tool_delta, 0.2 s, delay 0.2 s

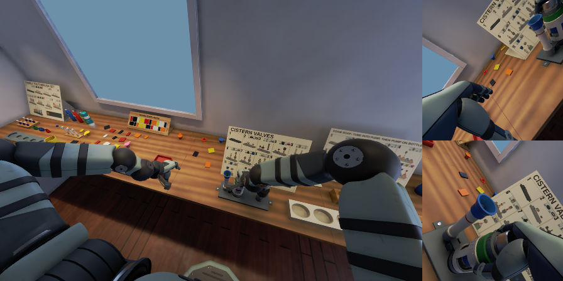R 142 626 350, 0 100 0, 4 0 100, 48, tips 13 11 104, 18 72 105, 3 71 105, -11 66 102. L -175 560 345, 0 100 0, -36 0 -93, 81, tips 13 10 103, 18 -89 104, 3 -89 105, -11 -90 102. Base. Head 16 44. Camera 752, 0 70 72, 100 0 0

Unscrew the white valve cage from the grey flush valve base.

R500501500500500428488t500500500i500500500m500500500r500500500 L499500500500500500500 B500500500
